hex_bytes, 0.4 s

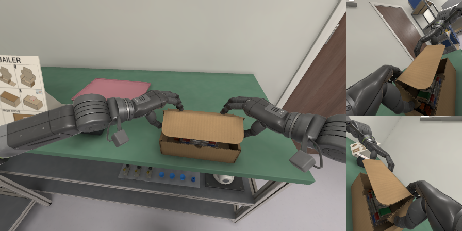R 172 316 300, -37 82 43, -49 -57 66, 63, tips 16 8 124, 21 86 125, 4 85 125, -13 85 122, -28 87 109. L -15 315 330, 49 82 28, -68 57 -46, 63, tips 15 -7 124, 21 -85 125, 4 -85 125, -13 -85 122, -27 -87 109. Base. Head 9 34. Camera 446, -2 69 73, 100 3 0

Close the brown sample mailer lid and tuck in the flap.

80A7DA8127DA80F7B48247F380F8007FD7E67FE80080080080080080080080080081282481984081B84381D7FF7F4800800800800800800800800800800800800800800800800800800
